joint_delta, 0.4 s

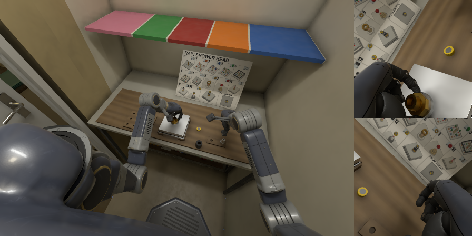R joints 9 32 -43 95 8 -84 23, 521 -29 143, 0 -1 -100, 97 25 0, 32, tips 16 14 108, 16 79 109, 6 44 74, -10 40 66, -21 39 60. L joints 12 18 1 92 24 -82 -40, 516 217 80, 0 0 -100, -87 49 0, 16, tips 5 -24 124, 24 -67 125, 7 -44 74, -10 -41 66, -21 -40 59. Torso joints 656. Camera 102 29 689, 56 24 -79, 39 -92 0

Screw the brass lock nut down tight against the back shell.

R500500500500500500500499t500500500i500500500m500500499r500500500l500500500 L500500500499500501499488t490496500i508504500m500500500r500500499l500500499
